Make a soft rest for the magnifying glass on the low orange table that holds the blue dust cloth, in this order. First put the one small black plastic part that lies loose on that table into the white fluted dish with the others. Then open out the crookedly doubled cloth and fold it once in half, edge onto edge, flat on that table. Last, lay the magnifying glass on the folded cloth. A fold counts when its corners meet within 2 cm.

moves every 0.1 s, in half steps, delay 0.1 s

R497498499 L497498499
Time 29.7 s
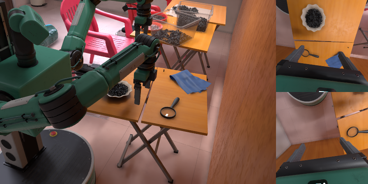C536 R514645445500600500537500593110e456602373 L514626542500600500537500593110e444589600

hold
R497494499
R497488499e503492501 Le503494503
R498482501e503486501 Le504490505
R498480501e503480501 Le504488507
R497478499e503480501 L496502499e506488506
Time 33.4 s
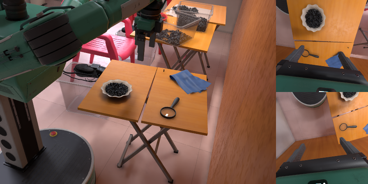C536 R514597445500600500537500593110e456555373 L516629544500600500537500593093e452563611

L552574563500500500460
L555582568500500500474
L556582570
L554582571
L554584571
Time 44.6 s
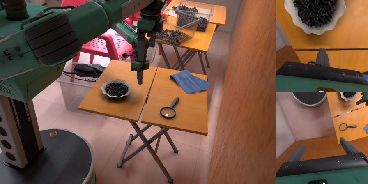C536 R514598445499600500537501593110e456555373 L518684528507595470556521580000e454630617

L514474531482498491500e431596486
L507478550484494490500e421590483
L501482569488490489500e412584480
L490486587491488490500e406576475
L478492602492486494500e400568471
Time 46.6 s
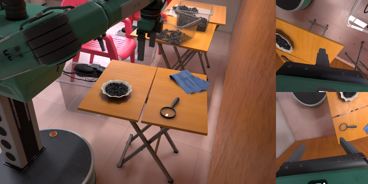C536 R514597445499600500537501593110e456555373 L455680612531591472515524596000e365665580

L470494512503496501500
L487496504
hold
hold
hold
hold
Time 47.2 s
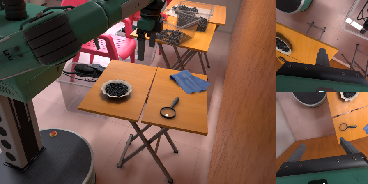C536 R514597445499600500537501593110e456555374 L450679614531591474512523597000e363665578

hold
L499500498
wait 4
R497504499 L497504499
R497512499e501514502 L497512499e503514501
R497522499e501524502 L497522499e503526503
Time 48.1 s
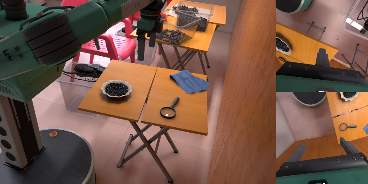C536 R514598445500600500537501593110e456556373 L450680614531591474512523596000e363666578

R497530499e501534502 L500528500e503534503
R497536499e501538502 L500536500e503538501
R497544499e502544499 L497544499e500542500
R497550499e502548499 L497552499e499546498
R496552499e502550499 L497552499e501546497
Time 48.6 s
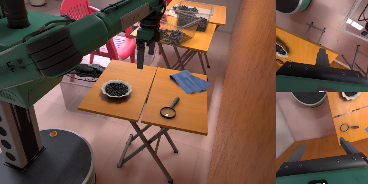C536 R515608445500600500537501593110e457566373 L450690614531591474512523596000e363676578

R496546499e502548499 L497546499e502546499
R497540499e501544502 L497540499e503544501
R497542499e501544502 L498542501e503544501
R497542499e501544502 L500542500e501542504
R497542499e501546502 L499542498e501544502
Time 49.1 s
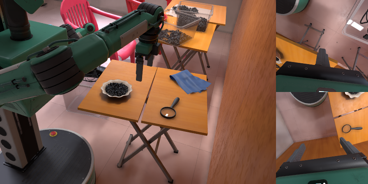C536 R514621445499600500537501593110e457578373 L450703614531591474512523596000e363688577

R497542499e501546502 L497542499e501544502
R497546499e503546501 L497544499e502546499
R498542501e503544501 L498542501e503544501
R497540499e501542502 L498540501e503542501
R497538499e501542502 L497538499e501542504
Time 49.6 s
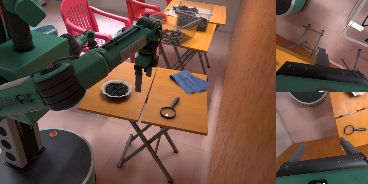C536 R514632445499600500537501593110e457590373 L450714614531591474512523596000e363700577

R497540499e501544502 L497540499e501544502
R497544499e501546502 L499544498e501544502
R497546499e503546501 L500546500e503546501
R497542499e501544502 L498542501e503544501
R497540499e501544502 L498540501e503544501
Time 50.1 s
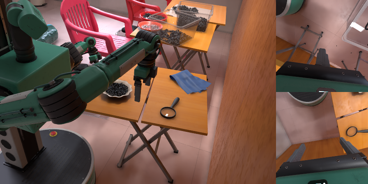C536 R514644445499600500537501593110e457601373 L450726614531591474512523596000e363711577

R497542499e501544502 L497540499e501544502
R498546501e503548501 L499544498e500546500
R498542501e501546502 L499544498e501544502
R497542499e501546502 L498544501e501544502
R497544499e500546500 L498544501e501546502
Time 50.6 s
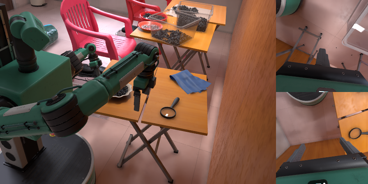C536 R514655445500600500537501593110e457613373 L450737614531591474512523596000e363723577

R497544499e500546500 L497542499e503546501
R497542499e501546502 L499542498e503546501
R497540499e501544502 L499542498e501544502
R497538499e501542502 L500538500e501542504
R497530499e499538504 L498528501e502538506
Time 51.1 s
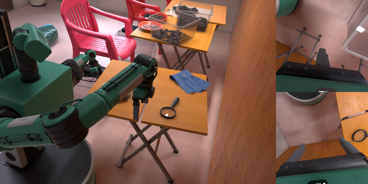C536 R514667445499600500537501593110e457625373 L450749614531591474512523596000e363735578

R498520501e499528504 L498520501e502528506
R498512501 L497512499e501516502
hold
hold
L500500500
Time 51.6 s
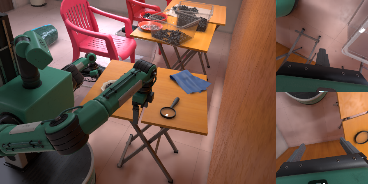C536 R514671445500600500537501593110e456628374 L450753614531591474512523596000e363739578

hold
hold
hold
L505508496
L516528491499498498500e504508492
L531554480499496498500e504514486
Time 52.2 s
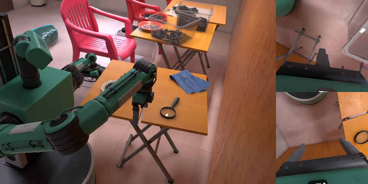C536 R514671445500600500537501593110e456628374 L451755613531591474512523597000e364739578

L546576467499494496500e504520480
L559594454498494494500e506526473
L567606439499494492500e508530466
L569612421499496490500e507532462
L571608406500496487500e508534460
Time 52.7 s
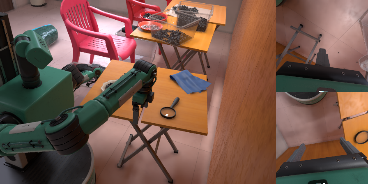C536 R514671445500600500537501593110e456628373 L467780600537589474509524597000e366746570

L570598398500498487500e508532460
L565584393500500485500e509528462
L554566399498502486500e508524466
L542548413498502488500e505520471
L532530435499502490500e504512480
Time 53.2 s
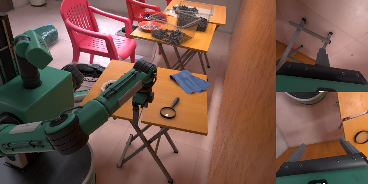C536 R514671445499600500537501593110e456628374 L482801575546585474512524596000e368753561

L517514461e501506489
L505504484499500496500
hold
hold
hold
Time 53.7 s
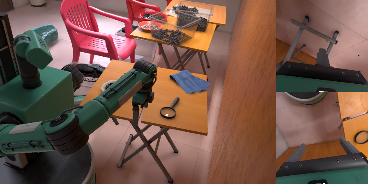C536 R514671445500600500537501593110e456628374 L485803570549583473513524596000e368754560

hold
hold
L501498502
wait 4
L501500497499498503500
L504504492495494506500
L509510489492490507500e514508504
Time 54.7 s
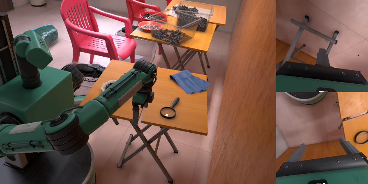C536 R514671445500600500537501593110e456628374 L485804570548583473511525596000e369755560

L512514486490486509500e517510507
L515516481490482514500e523512507
L519520475486478517500e530516503
L523522474483474520500e535518504
L524526471482468523500e540522506
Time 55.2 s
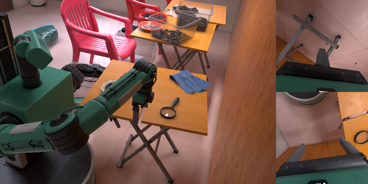C536 R514671445500600500537501593110e456628374 L489808565543586471493535593000e376758561

L528526468484466524500e542522506
L530526468485462526500e548522506
L532524469486460528500e552522506
L534526468486456530500e554522506
L536524468488454529500e559520507
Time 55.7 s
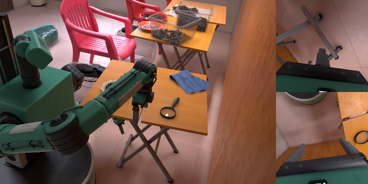C536 R514671445500600500537501593110e456628374 L497816557532590471454541579000e388764562

L536520470492452528500e559518507
L535518472496450527500e561518506
L536516476498448528500e562516503
L538514480500446525500e564514503
L536510482503446522500e563510505
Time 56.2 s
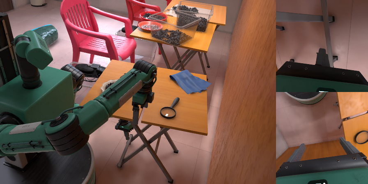C536 R514671445500600500537501593110e456628374 L507821550520596478416528547000e404768563

L536508487506446519500e558508505
L537504490507446517500e558506505
L536502493509448514500e556504503
L532498496510450512500e553502502
L531496499511454507500e547500502
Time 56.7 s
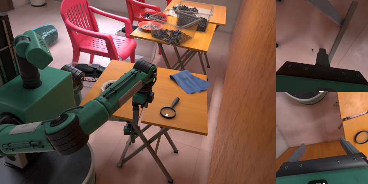C536 R514671445500600500537501593110e456628374 L516823547512599492401512503000e418770564

L529494499510458505500e543500503
L523494501509462503500e539500502
L522492503511466503500e534498502
L520494502509472501500e530498501
L515494501506478500500e523498501
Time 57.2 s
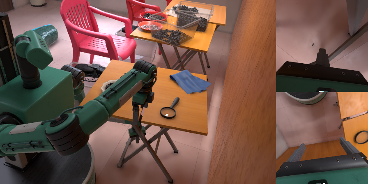C536 R514671445500600500537501593110e456628374 L523822547508600505405509470000e428769565

L511494503506484498500e515500501
L507494502504490499500e511500501
hold
L500498500500498500500
hold
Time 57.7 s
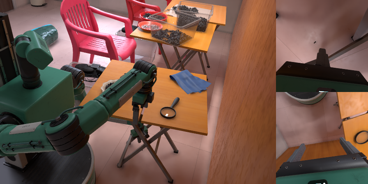C536 R514671445499600500537501593110e456628374 L525822547507599509409510460000e430769565

hold
hold
R497502499 L500502500
R497514499e503518501 L500512500e501514502
R499530498e503534501 L500528500e501532502
R499546498e503548501 L498544501e500544500
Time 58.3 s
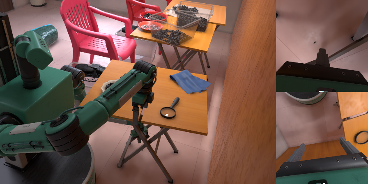C536 R514673445500600500537501593110e456632373 L525824547507599509409510460000e430772565

R497554499e504552499 L500554500e499546496
R497550499e502548499 L500550500e501544497
R497544499e503546501 L500542500e501544497
R498538501e501544502 L500536500e500544500
R498542501e503546501 L499540498e500544500
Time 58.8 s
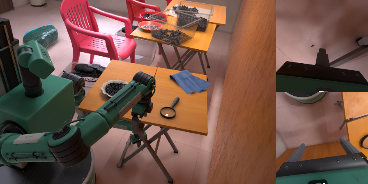C536 R514686445499600500537501593110e457644373 L525837547507599509409510460000e430784565

R499540498e501544502 L500540500e502542499
R497540499e501544502 L500540500e500542500
R497532499e501542502 L500532500e501542502
R498520501e499532504 L500520500e501534504
hold
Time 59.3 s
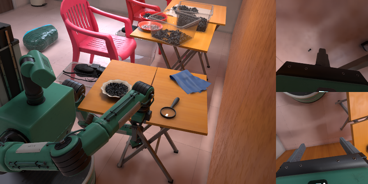C536 R514696445499600500537501593110e456654373 L525847547507599509409510460000e430794565

hold
hold
hold
hold
L502502508505508503526
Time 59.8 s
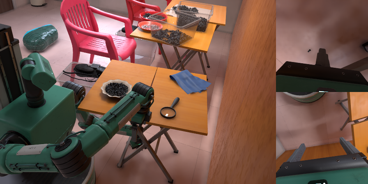C536 R514697445500600500537501593110e456654374 L525848547507599509409510460000e430795565

L507506515511516503500
L512510524516524505500
L515514529519528507500
L517516533519530509500
L516514531519530509500
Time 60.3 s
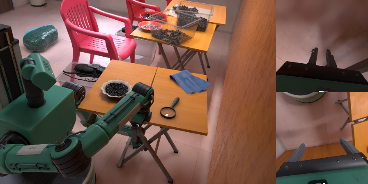C536 R514697445500600500537501593110e456654374 L527851553505598520403510478026e436792570

L516512531519530509500
L516514531521532508500
L516514531521532506500
L515512529519530507500
L514510525516524505500
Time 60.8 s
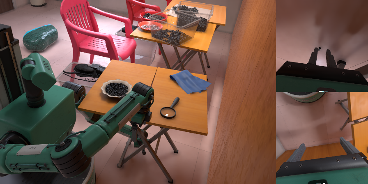C536 R514697445500600500537501593110e456654374 L532855561506593536400504507026e443788575

L510508518512518505500
L505502509
hold
L500496500500500500500
L500498500
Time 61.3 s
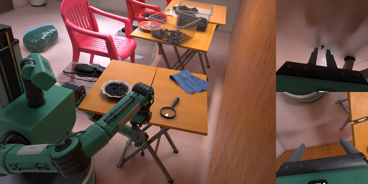C536 R514697445500600500537501593110e456654374 L534856564507591542402500518026e445787576

hold
L501500496
L499502492
L499504490e506500498
L500506494
L499504498
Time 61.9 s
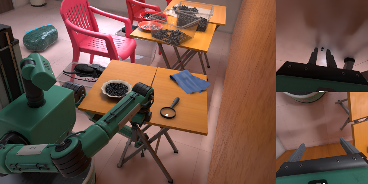C536 R514697445499600500537501593110e456654374 L534858562507591542402500518026e446787575

L499504503
L500504506
L501504508
L501502508
L500498500
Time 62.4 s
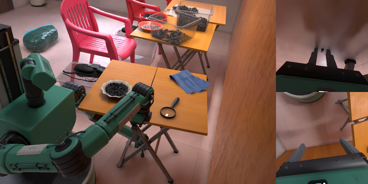C536 R514697445500600500537501593110e456654374 L534859563507591541402500518026e446787575

hold
hold
L499498498
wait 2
L500496500500500500488
hold
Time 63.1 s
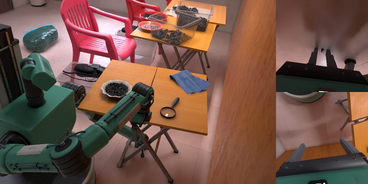C536 R514697445499600500537501593110e456654374 L534859563507591542402500518016e446787575

hold
hold
L500496500499500498486
hold
hold
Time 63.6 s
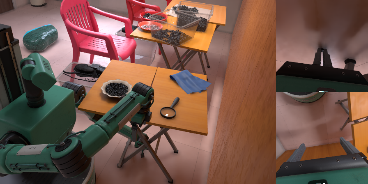C536 R514697445500600500537501593110e456654374 L534858563508591541402500518007e446787575

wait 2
L500494500
L500488500
L500484500
L500484500
L500488500
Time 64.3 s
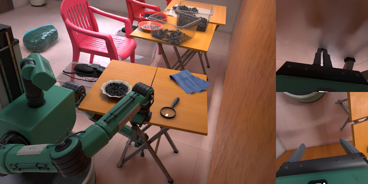C536 R514697445499600500537501593110e456654374 L534856563508591541402500518007e445787576

hold
hold
hold
L498496494498496501500
L490492474489482499500
L480484450473462494500
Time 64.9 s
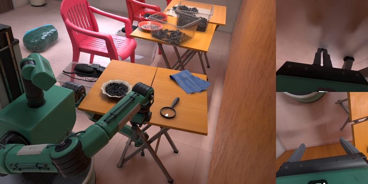C536 R514697445499600500537501593110e456654374 L533855561506592539401501513007e445787575

L471472436461444489500
L468464439459436484500
L470464453465440482500e440528464
L479472473474456485500
L490484488487476492500
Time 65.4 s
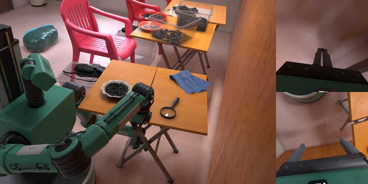C536 R514697445499600500537501593110e456654374 L526848548506599511408510463007e432795566

hold
hold
hold
R497494499 L500492500
R497482499e502484499 L500480500499500498500e498482501
R497466499e502468499 L500466500e498464501
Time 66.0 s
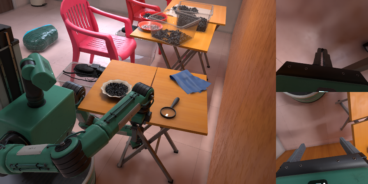C536 R514696445499600500537501593110e456653374 L525847547507599509409510460007e431794565

R498452501e503456501 L500452500e500454500
R500444500e501454504 L498444501e502456499
R498444501e499454504 L500444500e502456499
R497452499e501456502 L499452498e502456499
R497456499e502458499 L499456498e502456499
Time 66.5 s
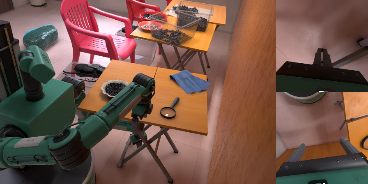C536 R514684445500600500537501593110e456641374 L525834548508599509409511460007e431782565

R499454498e502458499 L500452500e502456499
R497454499e502458499 L500452500e502456499
R497456499e502458499 L500456500e502456499
R497464499e502462499 L500466500e501456497
R499480498e504474499 L500478500e501470497
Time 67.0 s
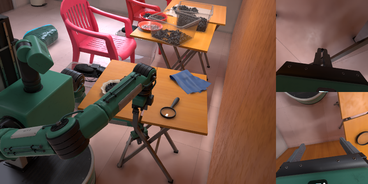C536 R514672445500600500537501593110e456630374 L525823547508599509409511460007e431771565

hold
hold
hold
hold
hold
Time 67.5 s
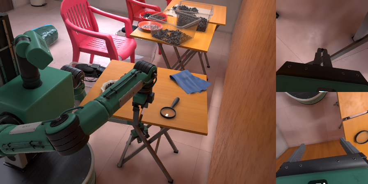C536 R514671445499600500537501593110e456628374 L525822547508599509409511460007e430769565

L498498501
L494498502500502500500
L490500501501504497500
L484502501501508496500e477502501
L475504502501512496500e464502499
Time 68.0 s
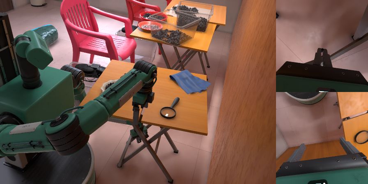C536 R514671445499600500537501593110e456628374 L523822548509599509408512462007e428769566

L468504504502514493500e454500500
L462506506503516491500e444498501
R498498501 L458506505503520489500e433498500
L451504505502524487500e422494498
L445502505501528485500e410492493
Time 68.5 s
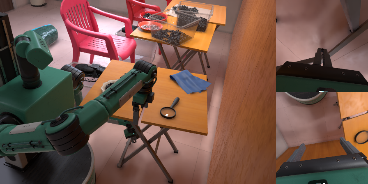C536 R514671445499600500537501593110e456628374 L513824549519598508405521479007e412769566

R497498499 L440498509501534483500e399488486
L436494510498538482500e392482476
L436488510498538482500e392478469
L438484509498538482500e401476464
L442482510496538482500e411476463
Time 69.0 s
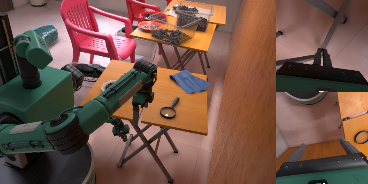C536 R514671445499600500537501593110e456628374 L497823551535593498407535510007e385764560

L447480511495538483500e422474466
L451476509495538483500e433474469
L453474511493536483500e442476470
L451472511491536484500e452478473
L451468511491538484500e459480477
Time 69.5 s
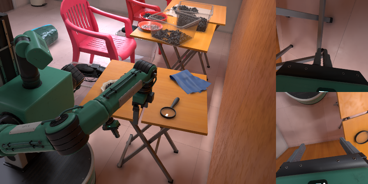C536 R514671445499600500537501593110e456629374 L484817554545587479421550536007e368757552

L449464512489540487500e466482479
L448458514487540485500e476486483
L443450518484544484500e480488490
L435440521483548485500e485488500
L428428525479550486500e492488515
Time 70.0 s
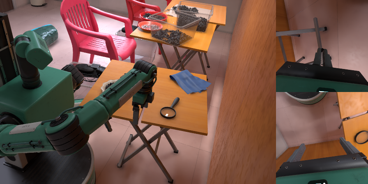C536 R514671445499600500537501593110e456629374 L469805558543576451447565554007e361753548

L425418528475550487500e493484532
L426412530475548487500e494478546
L428408531475542489500e490470554
L432408530477536493500e487464557
L440412528478528497500e486458555
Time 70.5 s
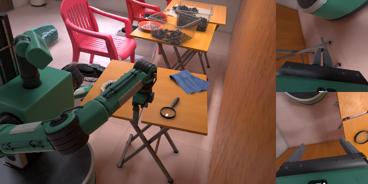C536 R514671445499600500537501593110e456629374 L451783566527559423476581554007e358746558

L448420523480522498500e485456551
L455430518485518499500e484456543
L462442514487514500500e484460536
L472452511489510499500e488466529
L480466509492508501500e492476521
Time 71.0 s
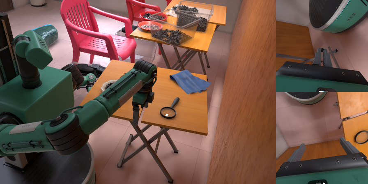C536 R514671445499600500537501593110e456629374 L440766571516547413485588545007e353736568

L487478504e494482514
L492488502498502501500
hold
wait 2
R497496499 L499498498
R497492499e500494500 L500492500e500494500
